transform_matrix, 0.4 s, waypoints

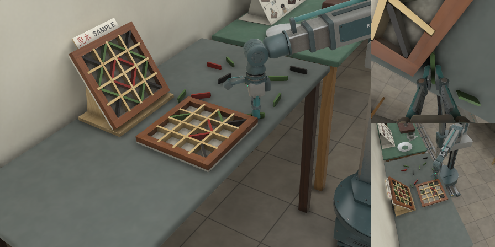R 420 -386 22, 0 0 -100, -77 -64 0, 7. Camera 1592 309 910, -63 -54 -56, -61 79 -9
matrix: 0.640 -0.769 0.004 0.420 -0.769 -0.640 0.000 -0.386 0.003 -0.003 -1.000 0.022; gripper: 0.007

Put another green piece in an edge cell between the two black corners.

matrix: 0.640 -0.769 0.004 0.422 -0.769 -0.640 0.000 -0.388 0.002 -0.003 -1.000 0.061; gripper: 0.000
